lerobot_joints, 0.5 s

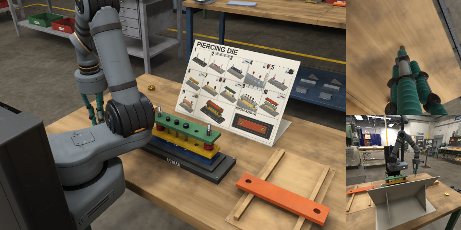R joints 26 -92 16 123 -12 48 135, 319 202 77, 0 0 -100, -99 -15 0, 19. Torso joints 760. Base. Camera -294 -560 686, 69 50 -53, 57 -82 -3
{"j1.pos": 25.5, "j2.pos": -92.0, "j3.pos": 16.0, "j4.pos": 122.6, "j5.pos": -12.4, "j6.pos": 47.9, "j7.pos": 135.2, "grip.pos": 15, "t1.pos": 760.1, "forward.pos": 0.0, "left.pos": 0.0, "turn_left.pos": 0.0}

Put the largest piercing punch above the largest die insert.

{"j1.pos": 27.4, "j2.pos": -91.2, "j3.pos": 9.6, "j4.pos": 124.1, "j5.pos": -14.0, "j6.pos": 53.6, "j7.pos": 131.5, "grip.pos": 9, "t1.pos": 760.2, "forward.pos": 0.0, "left.pos": 0.0, "turn_left.pos": 0.0}
